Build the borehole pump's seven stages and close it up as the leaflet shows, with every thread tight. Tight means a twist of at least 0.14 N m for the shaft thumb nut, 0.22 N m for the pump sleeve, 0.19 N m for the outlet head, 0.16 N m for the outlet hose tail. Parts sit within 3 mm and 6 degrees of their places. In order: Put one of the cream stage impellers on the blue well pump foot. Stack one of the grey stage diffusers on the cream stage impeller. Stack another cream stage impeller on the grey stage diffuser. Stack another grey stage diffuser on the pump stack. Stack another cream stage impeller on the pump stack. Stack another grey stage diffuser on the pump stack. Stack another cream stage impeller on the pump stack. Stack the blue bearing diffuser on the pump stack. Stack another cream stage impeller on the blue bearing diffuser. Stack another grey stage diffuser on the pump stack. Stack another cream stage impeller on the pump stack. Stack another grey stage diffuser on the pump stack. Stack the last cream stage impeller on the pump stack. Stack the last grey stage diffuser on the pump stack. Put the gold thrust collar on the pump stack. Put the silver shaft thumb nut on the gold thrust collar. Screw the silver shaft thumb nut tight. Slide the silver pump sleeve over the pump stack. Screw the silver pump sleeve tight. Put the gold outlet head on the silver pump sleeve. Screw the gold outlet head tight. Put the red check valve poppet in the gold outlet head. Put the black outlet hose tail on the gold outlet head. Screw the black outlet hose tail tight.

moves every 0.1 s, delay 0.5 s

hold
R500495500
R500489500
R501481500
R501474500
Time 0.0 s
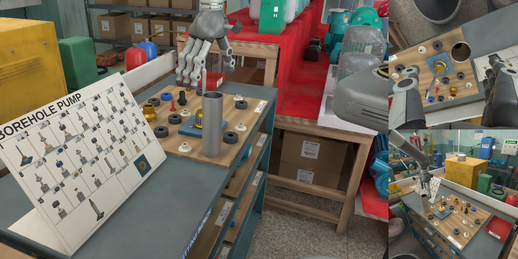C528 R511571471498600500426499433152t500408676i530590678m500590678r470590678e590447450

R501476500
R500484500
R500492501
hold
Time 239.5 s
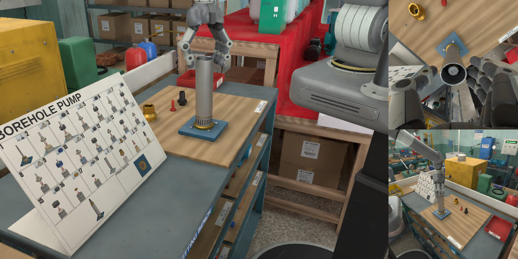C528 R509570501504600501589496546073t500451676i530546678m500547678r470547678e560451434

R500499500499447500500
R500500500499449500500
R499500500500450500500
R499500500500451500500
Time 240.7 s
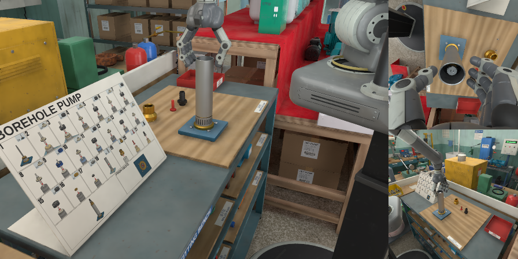C528 R508570502497600502403497524073t500451676i530546678m500547678r470547678e574443453

R500500499500452500500
R501500500500451499500e498501503
R501500500500451499500
R500501500500454500500t500507500i500493500m500493500r500493500
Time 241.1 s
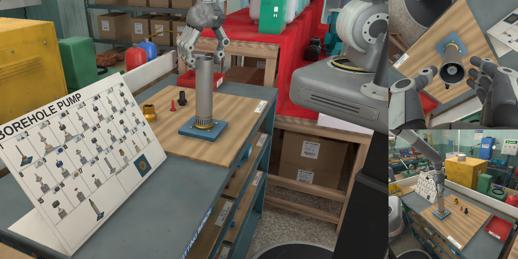C528 R507569501496600499413497451073t500451676i530546678m500547678r470547678e575443456

R500501501500462500500t500512500i500488500m500488500r500488500
R500500500500473500500t500512500i500488500m500488500r500488500
R500500500500487500500t500512500i500488500m500488500r500488500
Rt500499500i500488500m500500499r500488500
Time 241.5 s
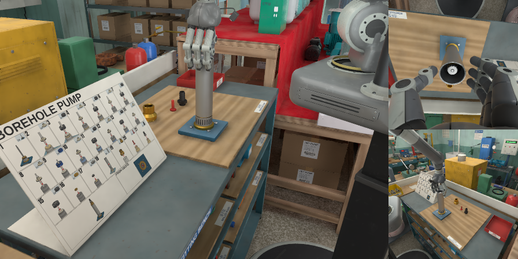C528 R507569501498600497471497404073t500451676i530546678m500547678r470547678e576443458

Rt500502499i500498500m500497499r500497500
Rt500507498m500495498r500502499
R500500499500506500500t500513497i500501499m500492499r500501499
R500499499500518500500t500515497i500497499m500491499r500498499
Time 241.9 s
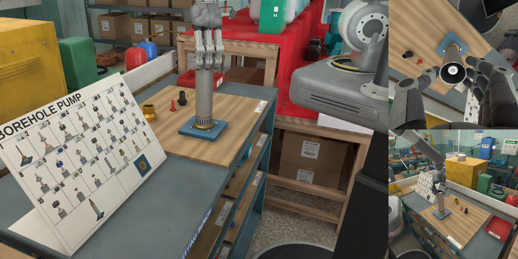C528 R508570500500600497521497402056t500459676i530535678m500538679r470535678e576443460

R500499499500531500500i500497499
R500499499500542500500m500490498
R500499498500548500500i500498499m500489498
R500499498500550500500r500499500e498499492
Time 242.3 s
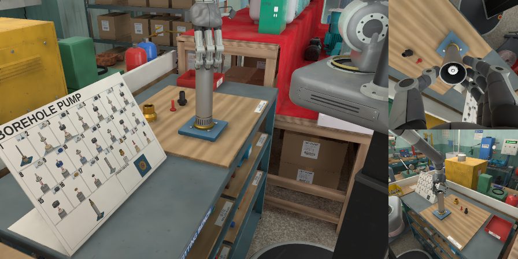C528 R508570500500600497521497402056t500459676i530530678m500538678r470530677e576443460

R500499498500550501500
R499499497500549501500i500499500
R499499497500549500500
R498499497500550500500
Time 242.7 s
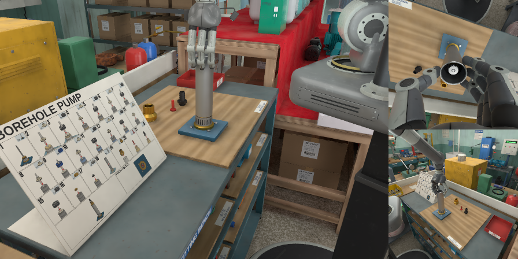C528 R507570501499600497470497405055t500461676i530528677m500538679r470528677e575443459

R498499498500550500500
R498499498500550500500e496501491
R498499498500549500500
R497499498500549501500
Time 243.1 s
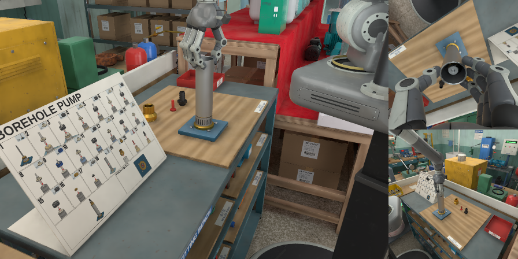C528 R508570502496600499412497452055t500461676i530527677m500538678r470527677e575443457

R497499499500550501500
R497499499500550500500e493503489
R497499499500550500500
R497499500500551500500
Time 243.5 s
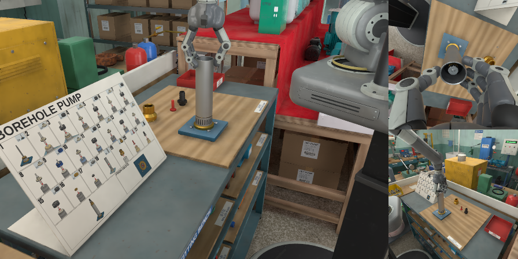C528 R509570502497600502401497517055t500461676i530527677m500538678r470527677e574443454

R497499500500553500500
R497499501500554500500e489505485
R498499501500555501500
R498500501501555500500
